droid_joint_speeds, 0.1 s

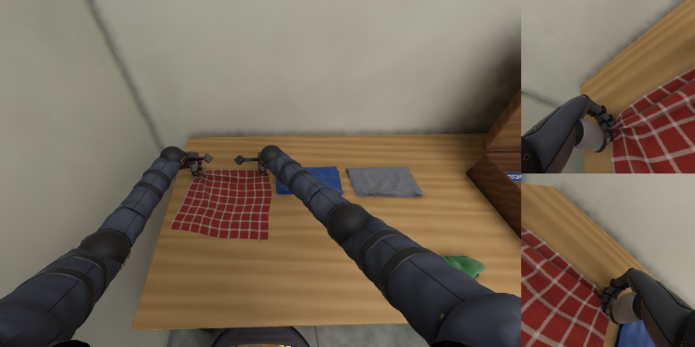R joints 50 -4 -48 40 11 -50 37, 694 -10 14, 0 0 -100, 100 8 0, 0, tips 16 43 123, 23 55 125, 6 54 124, -10 43 56, -22 42 51. L joints 39 19 -29 57 21 -51 18, 691 260 14, 0 -1 -100, -100 -4 0, 0, tips 14 -40 123, 23 -54 125, 6 -54 124, -11 -43 56, -22 -42 51. Torso joints 773. Base. Head 0 50. Camera 126 0 681, 64 0 -77, 0 -100 0

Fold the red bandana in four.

[0.12, -0.12, 0.02, -0.32, 0.03, 0.14, -0.05, 1.00, -0.006, -0.047, 0.019, 0.008, 0.035, 0.002, 0.002, 0.025, 0.005, 0.002, -0.013, 0.011, 0.000, 0.000, 0.000, 0.11, -0.06, -0.01, -0.23, 0.03, 0.09, -0.08, 1.00, -0.001, 0.045, 0.011, 0.011, -0.035, 0.010, -0.002, -0.031, 0.011, 0.002, 0.012, 0.024, 0.005, 0.012, 0.008, 0.000, 0.000, 0.000, 0.00, 0.00, 0.00]
